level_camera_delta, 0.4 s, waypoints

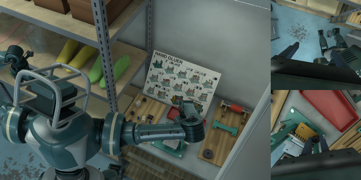R 236 1331 773, 1 100 -1, 91 0 40, 25. L -515 989 810, 0 100 0, 88 0 -47, 110. Base. Camera 1421, -2 79 62, 100 2 0

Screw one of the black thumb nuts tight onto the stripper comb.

R500500500500501500515 L500500500 B500500500
